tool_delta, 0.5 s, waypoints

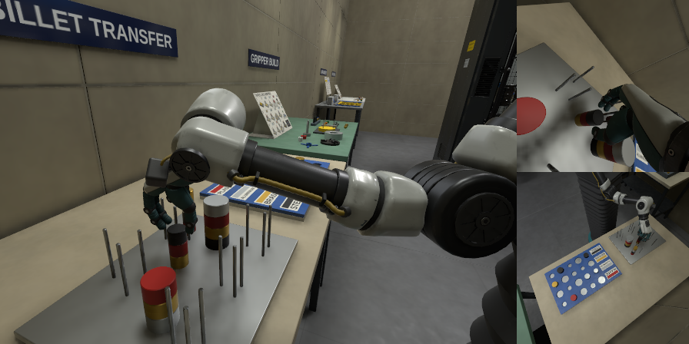R -142 251 409, 8 98 17, -92 1 39, 40, tips 15 19 124, 23 74 125, 6 74 126, -10 40 66, -22 39 59. Base. Camera 339, 1 34 94, 100 -3 0

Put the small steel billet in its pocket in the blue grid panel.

R502500510500500500471t503536489i498479496m500478493r500500497l501500498 B500500500
